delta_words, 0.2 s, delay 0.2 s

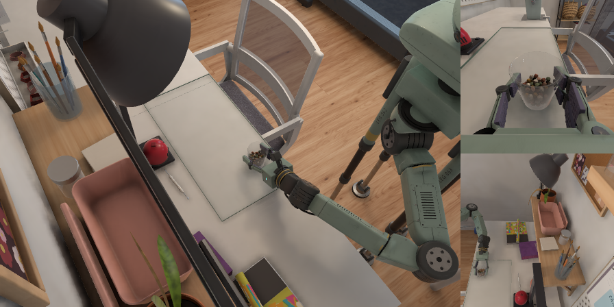R 120 1044 677, -50 38 78, 84 0 54, 60. Camera 1086, 3 84 55, 100 -3 0

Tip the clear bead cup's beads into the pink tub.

R up 38 away 1 close 12
